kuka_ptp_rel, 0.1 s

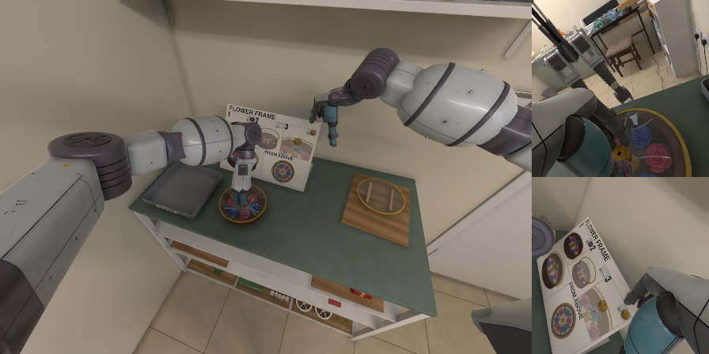R joints 74 62 -61 111 59 -68 36, 694 -298 313, 0 0 -100, 98 19 0, 83, tips 21 -14 152, 22 125 154, 8 54 93. L joints 86 12 -102 64 108 -98 -137, 635 1 66, 1 1 -100, 98 -18 1, 19, tips 21 -39 153, 34 -78 155, 9 -79 154. Torso joints 554. Base. Head -9 48. Camera 127 -14 732, 67 -11 -74, -16 -99 0

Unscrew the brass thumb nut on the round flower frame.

R: PTP_REL {A1 -0.02, A2 0.12, A3 0.05, A4 -0.02, A5 0.10, A6 0.12, A7 -0.10}
L: PTP_REL {A1 -0.76, A2 2.49, A3 1.53, A4 1.65, A5 2.24, A6 4.95, A7 8.95}
L: GRIP(3.0)
L: SET_thumb({thumb_x 0.5, thumb_y -1.3, thumb_z -0.3})
L: SET_index({index_x -0.3, index_y 0.9, index_z 0.0})
